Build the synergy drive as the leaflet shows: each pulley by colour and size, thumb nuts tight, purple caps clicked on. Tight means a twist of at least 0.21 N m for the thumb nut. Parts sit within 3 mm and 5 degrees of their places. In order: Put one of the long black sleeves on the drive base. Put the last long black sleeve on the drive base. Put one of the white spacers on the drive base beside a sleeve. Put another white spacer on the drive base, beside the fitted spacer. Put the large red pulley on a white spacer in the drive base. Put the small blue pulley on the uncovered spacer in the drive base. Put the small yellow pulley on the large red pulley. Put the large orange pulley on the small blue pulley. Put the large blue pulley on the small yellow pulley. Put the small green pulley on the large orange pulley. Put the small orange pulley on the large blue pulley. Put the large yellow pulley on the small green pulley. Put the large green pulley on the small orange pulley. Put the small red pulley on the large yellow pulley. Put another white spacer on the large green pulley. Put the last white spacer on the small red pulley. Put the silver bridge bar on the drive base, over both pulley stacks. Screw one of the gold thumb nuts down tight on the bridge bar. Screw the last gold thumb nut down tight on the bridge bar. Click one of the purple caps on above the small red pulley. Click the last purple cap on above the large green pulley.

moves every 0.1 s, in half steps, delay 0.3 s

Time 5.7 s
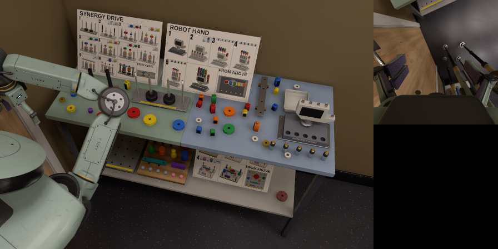C552 R356722436500600500583500444120e438700430

hold
B504498504
B513493514
B526486528
B539480542
B549475553
B554473558
B557472562
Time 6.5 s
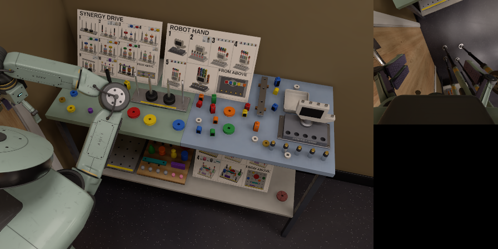C552 R356722438500600500586500449120e438700435

B556473561
B550476553
B541479545
B529485532
B516492519
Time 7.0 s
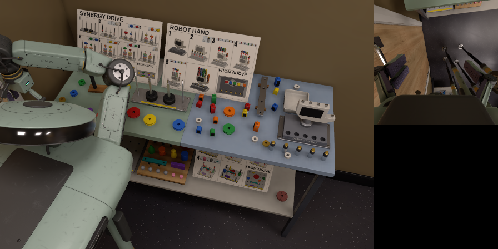C552 R357722450500600500595500468120e437700463

hold
hold
hold
hold
hold
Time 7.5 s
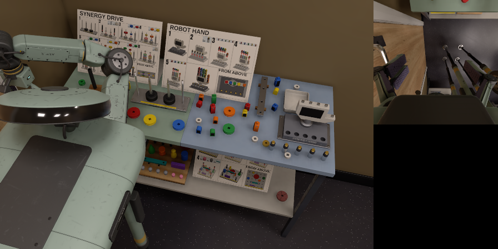C552 R356722454500600500597500475120e434700476

hold
hold
R508506518500500500460
R515512540500500500460
R525522568500500500460
R531528585500500500460e547524505
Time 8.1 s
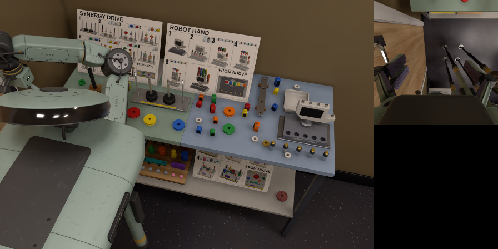C552 R356722453500600500597500475120e434700476

R536532600500500500460e558514496
R538530601500500500460e552514496
R538532601500500500460e549506490
R538534601503500500460e539508492
R538534604503500500460e531518498
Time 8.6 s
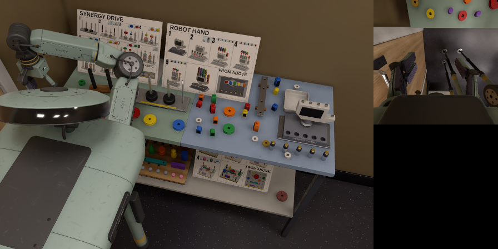C552 R363729474500600499597500476084e444705477

R537534603e521524503
R538536604e521506495
R539536603e515502495
R539534603
R537536603
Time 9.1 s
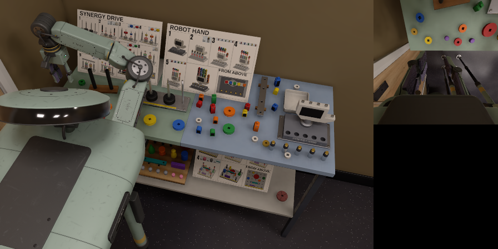C552 R373738500500600499597500476038e453709477

R533534597
R530532589
R523524567
R515516543
R507508522
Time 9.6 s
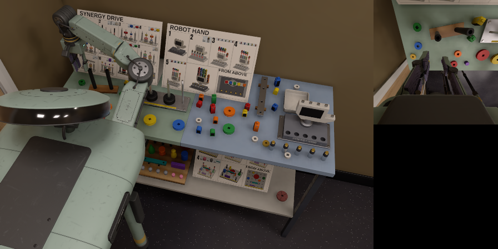C552 R383747526500600499597500476030e454713478

hold
hold
hold
hold
hold
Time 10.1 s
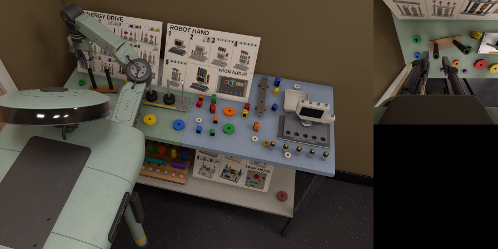C552 R386750534500600500597500476030e452716479

R501520499
R501544499
R501568499
R501574499
R501564499
R500544500
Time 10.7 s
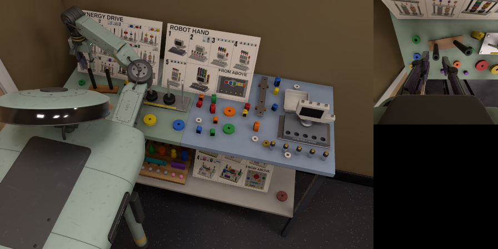C552 R386754534500600500597500476030e454718479

R500520500
hold
hold
R500500500
R500500500500498500470
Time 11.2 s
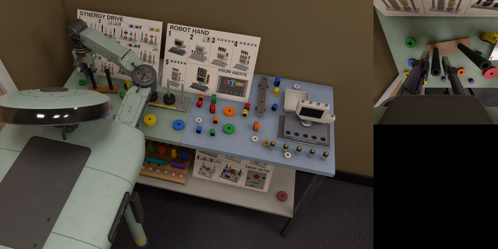C552 R386768534500600500597500476030e457724480

hold
hold
hold
hold
hold
hold
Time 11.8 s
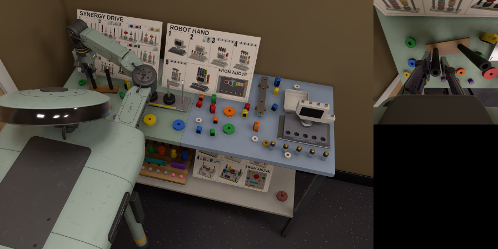C552 R386767534500600500597500477018e457724480

hold
R500496500
R500482500
R500462500
R503434500
